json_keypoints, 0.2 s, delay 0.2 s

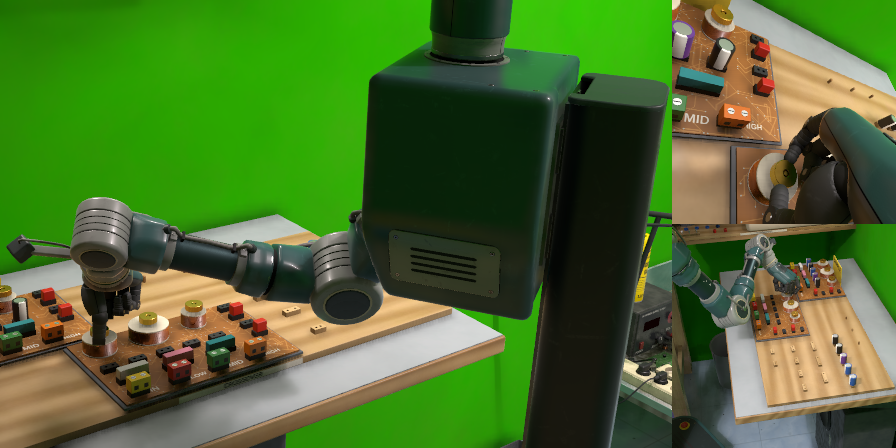R 560 -136 42, 0 0 -100, 47 -88 0, 12, tips 17 28 107, 17 66 109, 6 44 66, -10 40 59, -21 40 54. Base. Camera -150 931 705, 31 -88 -36, -94 -35 4
{"arm": {"points": [559.3, -136.4, 162.5, 552.1, -122.2, 42.5, 567.0, -150.0, 42.5], "thumb": [17.5, 28.1, 106.9], "index": [17.2, 65.8, 109.0], "middle": [6.1, 43.6, 66.4], "ring": [-9.8, 40.3, 59.3], "little": [-21.4, 39.6, 53.8]}, "base": [0.0, 0.0, 0.000]}

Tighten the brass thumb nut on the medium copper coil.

{"arm": {"points": [559.6, -135.6, 162.9, 551.5, -116.9, 42.9, 568.9, -154.6, 43.0], "thumb": [16.6, 21.1, 106.6], "index": [16.2, 73.5, 107.5], "middle": [6.1, 43.6, 69.3], "ring": [-9.8, 40.2, 61.5], "little": [-21.0, 39.7, 55.4]}, "base": [-0.1, 0.0, 0.000]}
